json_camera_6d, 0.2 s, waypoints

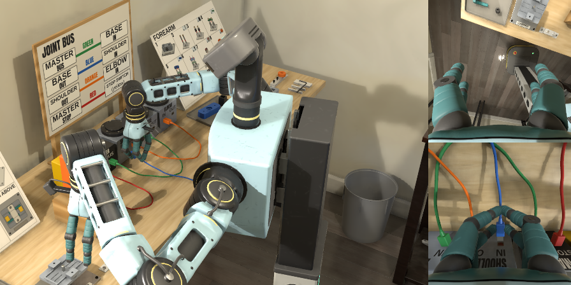R -240 40 2056, 0 84 54, -52 46 -72, 0, tips 18 -2 131, 19 7 132, -19 14 130, -19 -12 130. L -255 196 1345, -2 84 55, 25 -53 81, 112, tips 19 66 131, 19 -66 131, -19 -66 131, -19 66 131. Base. Camera 1221, 2 -83 -55
{"right": {"position": [-0.240, 0.040, 2.056], "rotation": [0.857, 0.279, -0.435, -0.516, 0.463, -0.720], "gripper": 0.000, "thumb": [0.018, -0.002, 0.131], "index": [0.019, 0.007, 0.132], "middle": [-0.019, 0.014, 0.130], "ring": [-0.019, -0.012, 0.130]}, "left": {"position": [-0.255, 0.196, 1.345], "rotation": [-0.967, -0.154, 0.202, 0.254, -0.528, 0.811], "gripper": 0.112, "thumb": [0.019, 0.066, 0.131], "index": [0.019, -0.066, 0.131], "middle": [-0.019, -0.066, 0.131], "ring": [-0.019, 0.066, 0.131]}, "base": [0.000, 0.000, 0.000]}

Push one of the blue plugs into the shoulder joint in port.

{"right": {"position": [-0.246, 0.038, 2.059], "rotation": [0.861, 0.257, -0.439, -0.509, 0.467, -0.723], "gripper": 0.000, "thumb": [0.018, 0.024, 0.114], "index": [0.019, -0.030, 0.103], "middle": [-0.019, -0.021, 0.108], "ring": [-0.019, 0.022, 0.108]}, "left": {"position": [-0.254, 0.196, 1.345], "rotation": [-0.967, -0.155, 0.202, 0.254, -0.528, 0.811], "gripper": 0.112, "thumb": [0.019, 0.066, 0.131], "index": [0.019, -0.066, 0.131], "middle": [-0.019, -0.066, 0.131], "ring": [-0.019, 0.066, 0.131]}, "base": [0.000, 0.000, 0.000]}
